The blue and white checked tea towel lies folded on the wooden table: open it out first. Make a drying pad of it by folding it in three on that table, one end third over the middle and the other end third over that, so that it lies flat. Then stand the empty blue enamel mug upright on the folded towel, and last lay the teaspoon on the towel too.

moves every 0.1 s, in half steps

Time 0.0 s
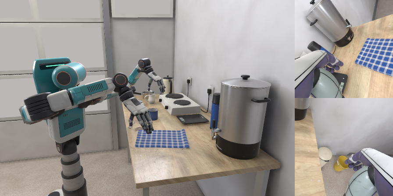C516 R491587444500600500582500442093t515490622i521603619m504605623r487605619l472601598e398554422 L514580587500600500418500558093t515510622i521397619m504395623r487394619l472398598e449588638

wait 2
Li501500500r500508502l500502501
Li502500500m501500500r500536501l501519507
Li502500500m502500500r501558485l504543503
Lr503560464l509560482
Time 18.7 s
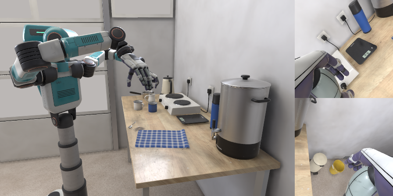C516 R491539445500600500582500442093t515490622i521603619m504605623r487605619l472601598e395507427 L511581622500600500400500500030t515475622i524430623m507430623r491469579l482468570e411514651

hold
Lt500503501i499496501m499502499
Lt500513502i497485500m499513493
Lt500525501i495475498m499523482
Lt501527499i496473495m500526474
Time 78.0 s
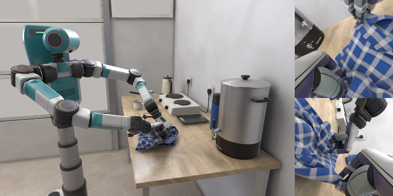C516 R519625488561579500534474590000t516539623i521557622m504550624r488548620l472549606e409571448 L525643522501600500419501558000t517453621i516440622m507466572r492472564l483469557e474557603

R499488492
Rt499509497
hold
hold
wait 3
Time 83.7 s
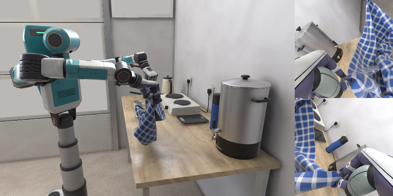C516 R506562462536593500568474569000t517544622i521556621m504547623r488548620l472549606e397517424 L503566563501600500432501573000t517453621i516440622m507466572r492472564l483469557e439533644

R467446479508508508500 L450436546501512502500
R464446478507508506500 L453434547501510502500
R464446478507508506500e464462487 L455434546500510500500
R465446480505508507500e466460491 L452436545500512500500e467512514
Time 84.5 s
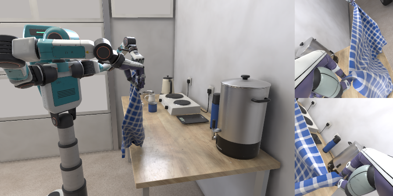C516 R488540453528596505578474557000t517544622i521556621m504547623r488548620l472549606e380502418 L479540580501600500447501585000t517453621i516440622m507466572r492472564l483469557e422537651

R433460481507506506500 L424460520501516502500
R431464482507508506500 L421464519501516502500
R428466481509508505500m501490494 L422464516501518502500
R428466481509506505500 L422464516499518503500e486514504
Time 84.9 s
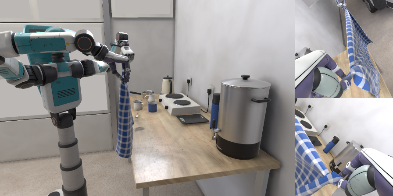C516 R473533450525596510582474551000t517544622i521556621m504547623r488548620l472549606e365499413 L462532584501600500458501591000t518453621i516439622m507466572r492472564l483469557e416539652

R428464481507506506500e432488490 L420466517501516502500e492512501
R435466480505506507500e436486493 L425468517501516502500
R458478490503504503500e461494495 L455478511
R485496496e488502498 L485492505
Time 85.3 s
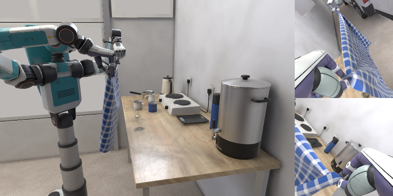C516 R461527447523597513584474547000t517544622i521556621m504547623r488548620l472549606e353498411 L449527586502600499466501594000t518452621i516439622m507466572r492472564l483469557e414541653

hold
hold
L503498501501500502500
hold
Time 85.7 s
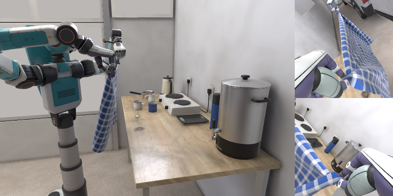C516 R461527447522597513584474547000t517544622i521556621m504547623r488548620l472549606e352498411 L449527586501600500467501594000t518452621i516439622m507466572r492472564l483469557e414541653

hold
L503500501
hold
hold
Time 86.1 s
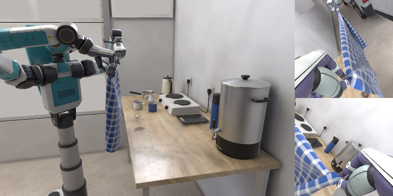C516 R461527447522597513584474547000t517544622i521556621m504547623r488548620l472549606e352498411 L449527586501600500467500594000t518452621i516439622m507466572r492472564l483469557e414541653

hold
hold
hold
hold
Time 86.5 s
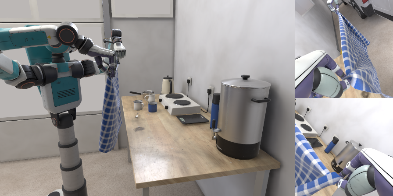C516 R461527447522597513584474547000t517544622i521556621m504547623r488548620l472549606e352498411 L449527586500600500467500594000t518452621i516439622m507466572r492472564l483469557e414541653

hold
hold
hold
hold
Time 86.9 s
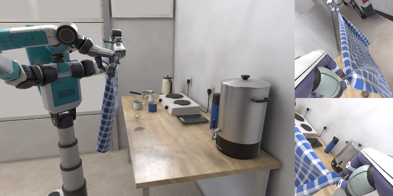C516 R461527447522597513584474547000t517544622i521556621m504547623r488548620l472549606e352498411 L449527586500600500467500594000t518452621i516439622m507466572r492472564l483469557e414541653

hold
hold
hold
hold
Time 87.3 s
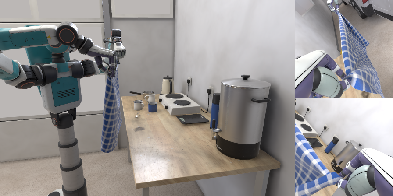C516 R461527447522597513584474547000t517544622i521556621m504547623r488548620l472549606e352498411 L449527586500600500467500594000t518452621i516439622m507466572r492472564l483469557e414541653

hold
hold
hold
hold
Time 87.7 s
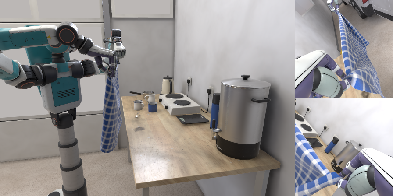C516 R461527447522597513584474547000t517544622i521556621m504547623r488548620l472549606e352498411 L449527586500600500467500594000t518452621i516439622m507466572r492472564l483469557e414541653

hold
hold
hold
hold
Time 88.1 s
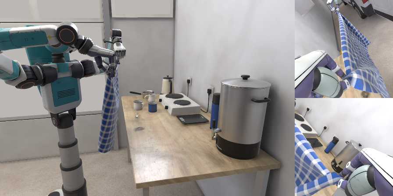C516 R461527447522597513584474547000t517544622i521556621m504547623r488548620l472549606e352498411 L449527586500600500467500594000t518452621i516439622m507466572r492472564l483469557e414541653

hold
hold
hold
hold
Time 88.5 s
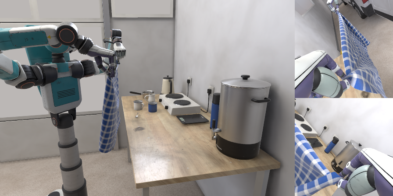C516 R461527447522597513584474547000t517544622i521556621m504547623r488548620l472549606e352498411 L449527586500600500467500594000t518452621i516439622m507466572r492472564l483469557e414541653

hold
hold
hold
hold
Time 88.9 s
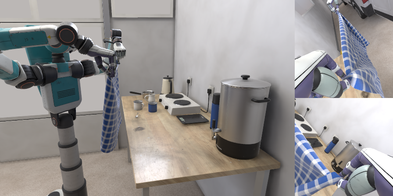C516 R461527447522597513584474547000t517544622i521556621m504547623r488548620l472549606e352498411 L449527586500600500467500594000t518452621i516439622m507466572r492472564l483469557e414541653

hold
hold
hold
hold
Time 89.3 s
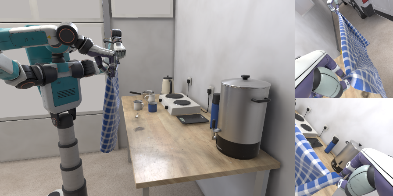C516 R461527447522597513584474547000t517544622i521556621m504547623r488548620l472549606e352498411 L449527586500600500467500594000t518452621i516439622m507466572r492472564l483469557e414541653

hold
hold
hold
hold
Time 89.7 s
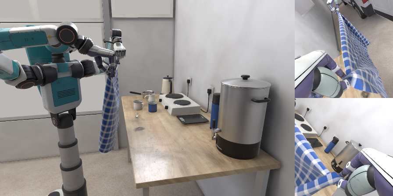C516 R461527447522597513584474547000t517544622i521556621m504547623r488548620l472549606e352498411 L449527586500600500467500594000t518452621i516439622m507466572r492472564l483469557e414541653

hold
hold
hold
hold
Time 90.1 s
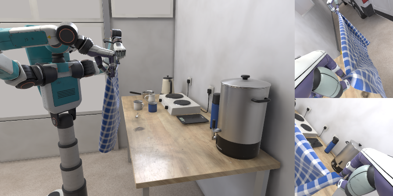C516 R461527447522597513584474547000t517544622i521556621m504547623r488548620l472549606e352498411 L449527586500600500467500594000t518452621i516439622m507466572r492472564l483469557e414541653

hold
hold
hold
hold
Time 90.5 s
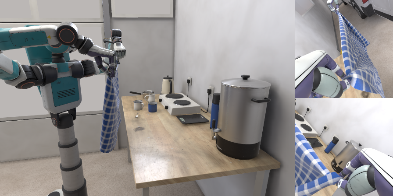C516 R461527447522597513584474547000t517544622i521556621m504547623r488548620l472549606e352498411 L449527586500600500467500594000t518452621i516439622m507466572r492472564l483469557e414541653

hold
hold
hold
hold
hold
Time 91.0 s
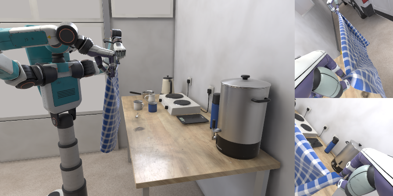C516 R461527447522597513584474547000t517544622i521556621m504547623r488548620l472549606e352498411 L449527586500600500467500594000t518452621i516439622m507466572r492472564l483469557e414541653

hold
hold
hold
hold
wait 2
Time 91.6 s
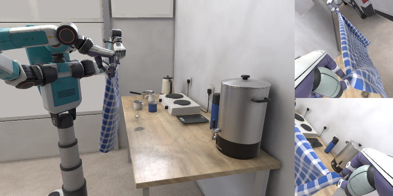C516 R461527447522597513584474547000t517544622i521556621m504547623r488548620l472549606e352498411 L449527586500600500467500594000t518452621i516439622m507466572r492472564l483469557e414541653

R501504497e505512496 L502502499
R503512497e510542487 L502510499e485498505
R503524497e514568481 L503522501e474504505
R500536496e516580482 L503532501e477516503
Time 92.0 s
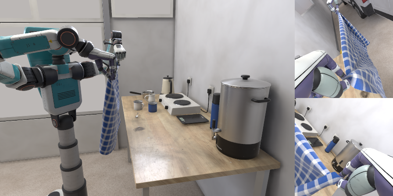C516 R461531447522597513584474547000t517544622i521556621m504547623r488548620l472549606e354506409 L449531586500600500467500594000t518452621i516439622m507466572r492472564l483469557e411542653

R501544497e514586483 L502542499e479526502
R502554499e515588485 L503550501e473530503
R503548497e513578490 L503546501e480530500
R501544497e514572492 L501542502e488534498
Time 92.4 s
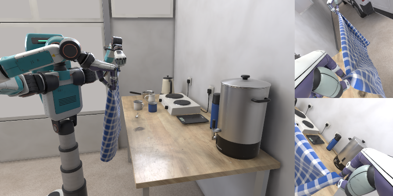C516 R462541446523597513584474547000t517544622i521556621m504547623r488548620l472549606e357524406 L449541586500600500467500594000t518452621i516439622m507466572r492472564l483469557e406549654

R501542497500500500500e512568493 L503540501e493534499
R501544497e512566493 L503540501e493534499
R501536497e511556495 L503534501e495530498
R501536497e511556495 L501536502e495532498
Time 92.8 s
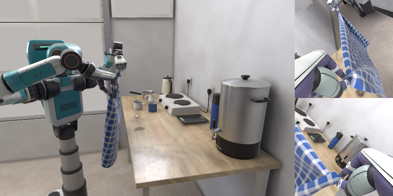C516 R461550446522597513584474547000t517544622i521556621m504547623r488548620l472549606e359538404 L449550586500600500467500594000t518452621i516439622m507466572r492472564l483469557e404556653

R502534499e514554496 L501534502e497530497
R502538499e511554495 L503534501e497530497
R501536497e509550496 L503532501e497528497
R501536497e511552495 L503534501e494528496
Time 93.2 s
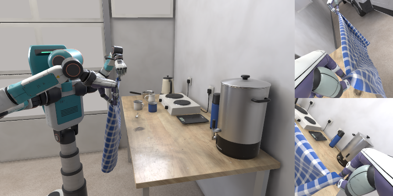C516 R462558446522597513584474547000t517544622i521556621m504547623r488548620l472549606e361549403 L449558586500600500467500594000t518452621i516439622m507466572r492472564l483469557e403563653

R501538497e514558496 L501536502e498532494
R504542498e515562495 L503540501e499536494
R502542499e515566495 L503542501e498538494
R502542499e515566495 L501542502e496540495
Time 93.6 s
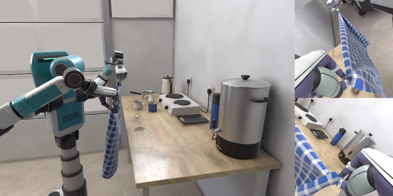C516 R462568446522597513584474547000t517544622i521556621m504547623r488548620l472549606e363563402 L449567586500600500467500594000t518452621i516439622m507466572r492472564l483469557e401572652

R500540500e515564495 L501538502e496536495
R500536500e518562496 L502534504e498534494
R501528497e523560497 L502526504e502532495
R501516497e522548499 L501516502e503520497
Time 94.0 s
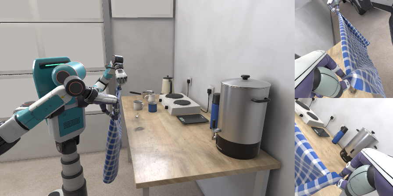C516 R462575446522597513584474547000t517544622i521556621m504547623r488548620l472549606e367576401 L449574586500600500467500594000t518452621i516439622m507466572r492472564l483469557e400580651

R500504500e516528502 L501506502
R500498500
hold
hold
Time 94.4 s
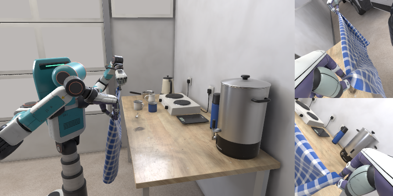C516 R461574447522597513584474547000t517544622i521556621m504547623r488548620l472549606e369580402 L449575586500600500467501594000t518452621i516439622m507466572r492472564l483469557e400581651

hold
hold
hold
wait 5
R504504498497498499500 L503502503
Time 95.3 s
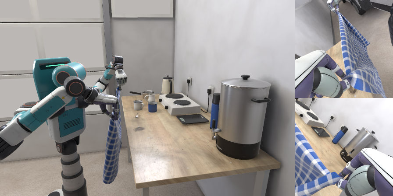C516 R461575447522597513584474548000t517544622i521556621m504547623r488548620l472549606e369580402 L449575586500600500467500594000t518452621i516439622m507466572r492472564l483469557e400581651

R513516501492492491500 L511514504500496500500
R528532503483488481500 L520530506500494500500
R532540504480484478500 L524536509500492500500
R534540503479484476500 L526536510500492500500
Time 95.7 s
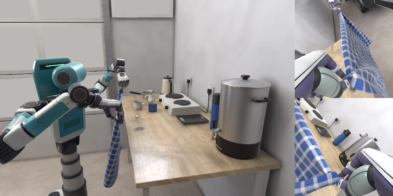C516 R467581447534594504575470559000t517544622i521556621m504547623r488548620l472549606e370584402 L453581587500600499463501593000t518452621i516439622m507466572r492472564l483469557e398583651

R534540503481484476500 L524538509502492499500
R534542503479482476500 L524538509502492499500
R533542501479482476500 L524536511502492499500
R533542501479484476500 L526536510500492500500
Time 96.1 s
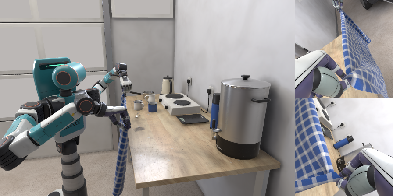C516 R475589449550586497561467572000t517543622i521556621m504547623r488548620l472549606e371591403 L458589589500600500459500591000t518452621i516439622m507466572r492472564l483469557e395586651

R532542499478484475500 L524538511501492502500
R534542498478484475500 L524538511503492501500
R534542498479484476500 L524538511502492499500
R534542498479484476500 L525538513502492499500
